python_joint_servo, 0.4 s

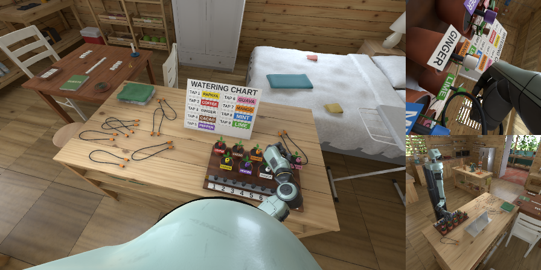R joints 40 -2 114 57 -56 -130, 596 -244 969, 80 -53 -30, 56 83 5, 0, tips 15 44 128, 25 68 131, 8 53 79, -13 50 71. Torso joints 655. Base. Camera 100 20 1628, 59 15 -79, 25 -97 0
arm.servo_j([0.706, -0.037, 1.981, 0.994, -0.971, -2.271])
arm.gripper.move(0.000)
arm.move_thumb(0.015, 0.044, 0.128)
arm.move_index(0.025, 0.068, 0.131)
arm.move_middle(0.008, 0.053, 0.079)
arm.move_ring(-0.013, 0.050, 0.071)
torso.move(0.655)
base.move(0.000, 0.000, 0.000)

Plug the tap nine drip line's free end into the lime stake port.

arm.servo_j([0.707, -0.031, 1.979, 0.990, -0.975, -2.265])
arm.move_thumb(0.023, 0.048, 0.127)
arm.move_index(0.025, 0.063, 0.129)
arm.move_ring(-0.013, 0.050, 0.072)
